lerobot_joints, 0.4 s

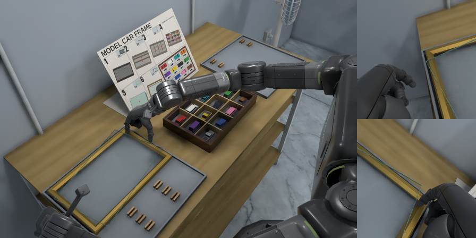R joints 69 14 -67 68 36 -66 59, 648 -25 41, 1 17 -99, 100 -6 0, 55, tips 15 -1 124, 15 94 126, 6 44 74, -10 40 66, -21 39 60. L joints 78 45 -82 50 102 -43 -1, 669 355 44, -1 -31 -95, -100 5 0, 55, tips 15 1 124, 15 -95 125, 6 -44 74, -10 -40 66, -22 -39 60. Torso joints 265. Base. Camera 206 600 868, 29 -64 -71, -92 -40 -1
{"right_j1.pos": 68.6, "right_j2.pos": 13.5, "right_j3.pos": -67.0, "right_j4.pos": 68.0, "right_j5.pos": 36.1, "right_j6.pos": -65.5, "right_j7.pos": 59.1, "right_grip.pos": 57, "right_thumb_x.pos": 15.2, "right_thumb_y.pos": -0.8, "right_thumb_z.pos": 124.2, "right_index_x.pos": 15.5, "right_index_y.pos": 94.2, "right_index_z.pos": 125.7, "right_middle_x.pos": 6.4, "right_middle_y.pos": 43.8, "right_middle_z.pos": 74.4, "right_ring_x.pos": -10.3, "right_ring_y.pos": 40.1, "right_ring_z.pos": 65.7, "right_little_x.pos": -21.4, "right_little_y.pos": 38.8, "right_little_z.pos": 59.5, "left_j1.pos": 77.9, "left_j2.pos": 44.7, "left_j3.pos": -81.9, "left_j4.pos": 49.9, "left_j5.pos": 102.5, "left_j6.pos": -43.1, "left_j7.pos": -1.3, "left_grip.pos": 57, "left_thumb_x.pos": 15.2, "left_thumb_y.pos": 0.9, "left_thumb_z.pos": 124.5, "left_index_x.pos": 15.2, "left_index_y.pos": -94.5, "left_index_z.pos": 125.4, "left_middle_x.pos": 6.1, "left_middle_y.pos": -43.7, "left_middle_z.pos": 74.1, "left_ring_x.pos": -9.9, "left_ring_y.pos": -40.2, "left_ring_z.pos": 66.1, "left_little_x.pos": -21.7, "left_little_y.pos": -39.1, "left_little_z.pos": 59.8, "t1.pos": 265.2, "forward.pos": 0.0, "left.pos": 0.0, "turn_left.pos": 0.0}

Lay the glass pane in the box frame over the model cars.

{"right_j1.pos": 67.8, "right_j2.pos": 12.3, "right_j3.pos": -66.0, "right_j4.pos": 66.3, "right_j5.pos": 37.0, "right_j6.pos": -62.9, "right_j7.pos": 59.1, "right_grip.pos": 57, "right_thumb_x.pos": 15.2, "right_thumb_y.pos": -1.2, "right_thumb_z.pos": 124.2, "right_index_x.pos": 15.5, "right_index_y.pos": 94.4, "right_index_z.pos": 125.7, "right_middle_x.pos": 6.3, "right_middle_y.pos": 44.0, "right_middle_z.pos": 74.2, "right_ring_x.pos": -10.3, "right_ring_y.pos": 40.0, "right_ring_z.pos": 65.7, "right_little_x.pos": -20.8, "right_little_y.pos": 38.6, "right_little_z.pos": 59.0, "left_j1.pos": 77.0, "left_j2.pos": 44.1, "left_j3.pos": -81.5, "left_j4.pos": 49.0, "left_j5.pos": 102.7, "left_j6.pos": -42.6, "left_j7.pos": -2.1, "left_grip.pos": 57, "left_thumb_x.pos": 15.2, "left_thumb_y.pos": 1.0, "left_thumb_z.pos": 124.6, "left_index_x.pos": 15.2, "left_index_y.pos": -94.6, "left_index_z.pos": 125.7, "left_middle_x.pos": 6.1, "left_middle_y.pos": -43.3, "left_middle_z.pos": 73.3, "left_ring_x.pos": -9.9, "left_ring_y.pos": -40.2, "left_ring_z.pos": 66.2, "left_little_x.pos": -21.5, "left_little_y.pos": -39.1, "left_little_z.pos": 59.8, "t1.pos": 265.2, "forward.pos": 0.0, "left.pos": -0.1, "turn_left.pos": 0.0}
